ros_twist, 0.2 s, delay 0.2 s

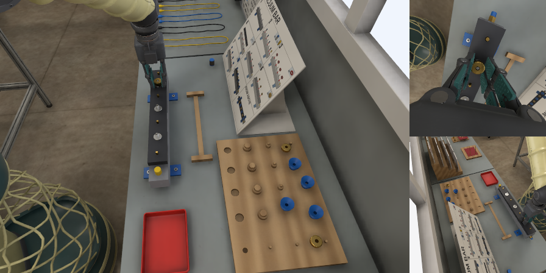R 703 -39 103, 0 1 -100, 91 -42 0, 24. Camera 485 -692 668, 31 52 -80, 84 -54 -3

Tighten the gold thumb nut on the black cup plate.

twist: {linear: {x: 0.000, y: -0.001, z: 0.000}, angular: {x: 0.00, y: 0.01, z: -2.09}}
gripper: {position: 0.000}
